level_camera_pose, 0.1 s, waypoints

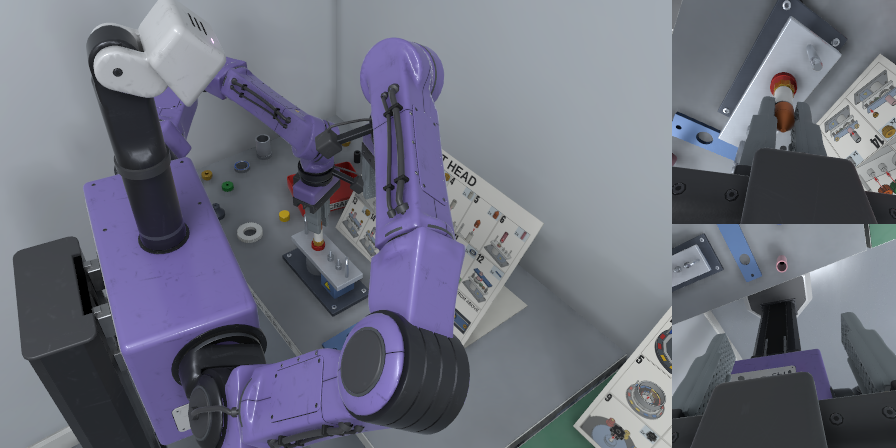R 74 571 610, 0 100 0, 41 0 -91, 94. L -37 870 898, 0 100 0, 54 0 84, 17. Base. Camera 1014, 0 70 72, 100 0 0
R519643403500600500541500409094 L491717475500600500554500584017 B500500500

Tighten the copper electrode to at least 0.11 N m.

R518643403 L491717475500600500554500584000
